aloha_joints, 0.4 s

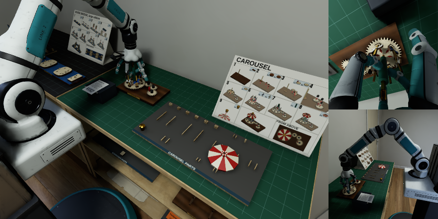R joints -13 39 91 0 49 1, 633 136 95, 0 -1 -100, 98 21 0, 14, tips 0 -14 132, 90 -29 144, 9 13 133, -9 13 132, -99 -32 141. Torso joints 684. Base. Camera -31 -570 644, 61 45 -65, 60 -80 1
[-0.233, 0.682, 1.594, -0.008, 0.861, 0.022, 0.09, 0.000, -0.014, 0.132, 0.090, -0.029, 0.144, 0.009, 0.013, 0.133, -0.009, 0.013, 0.132, -0.099, -0.032, 0.141, 0.684, 0.000, 0.000, 0.000]

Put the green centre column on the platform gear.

[-0.233, 0.681, 1.595, -0.008, 0.861, 0.022, 0.10, 0.000, -0.015, 0.132, 0.090, -0.029, 0.144, 0.009, 0.014, 0.133, -0.009, 0.014, 0.132, -0.100, -0.032, 0.141, 0.684, 0.000, 0.000, 0.000]
